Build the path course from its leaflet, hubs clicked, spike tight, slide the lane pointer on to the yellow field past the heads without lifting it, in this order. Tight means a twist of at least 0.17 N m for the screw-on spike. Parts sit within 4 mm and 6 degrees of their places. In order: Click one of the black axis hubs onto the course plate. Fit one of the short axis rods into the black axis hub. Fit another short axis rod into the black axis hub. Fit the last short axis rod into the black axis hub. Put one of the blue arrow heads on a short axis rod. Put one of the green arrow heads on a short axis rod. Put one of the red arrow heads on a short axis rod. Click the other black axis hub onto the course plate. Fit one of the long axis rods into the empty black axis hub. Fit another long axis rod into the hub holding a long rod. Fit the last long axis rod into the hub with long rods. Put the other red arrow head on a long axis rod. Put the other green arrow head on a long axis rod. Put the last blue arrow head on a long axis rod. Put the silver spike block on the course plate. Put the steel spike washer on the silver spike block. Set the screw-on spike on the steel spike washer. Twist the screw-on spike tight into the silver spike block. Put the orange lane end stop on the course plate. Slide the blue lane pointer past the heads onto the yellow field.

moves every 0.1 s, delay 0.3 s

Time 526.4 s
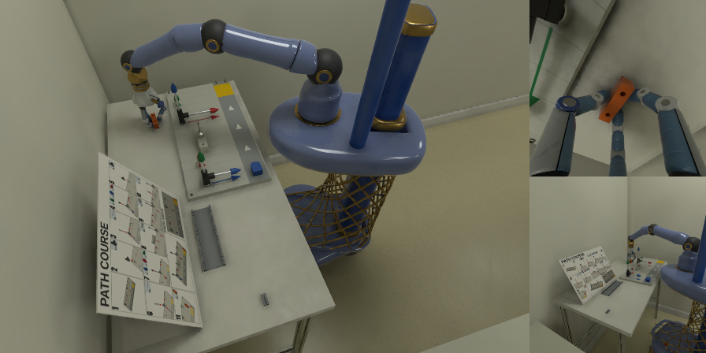C550 R392711503500600500407500463027t500479647i519511647m482511647e467620488

Ri494496499
Rt500502499i499499499m501499499
Rt500510496i491494495m512493494
Rt500518492i482489488m521488488
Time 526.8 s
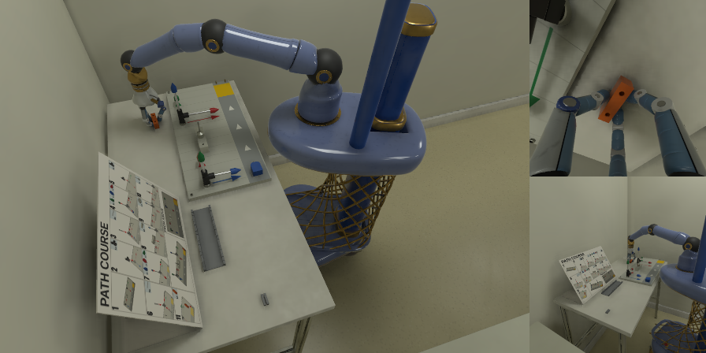C550 R392711503500600500407500463025t500478647i515509647m482510647e467620488

Rt500523489i476484483m525485484
Ri480486485
Rt500522489i484486487m515487488
hold
